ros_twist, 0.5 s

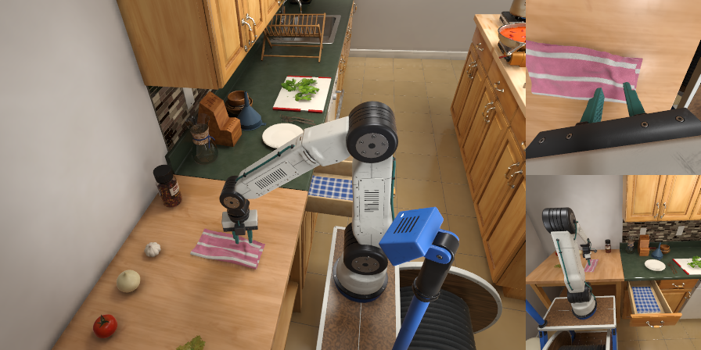R 629 -8 989, 0 -1 -100, -96 -27 0, 34. Camera 305 666 1924, 24 -71 -66, -96 -26 -8

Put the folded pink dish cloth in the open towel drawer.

twist: {linear: {x: -0.050, y: 0.018, z: 0.002}, angular: {x: 0.00, y: -0.01, z: -0.52}}
gripper: {position: 0.034}
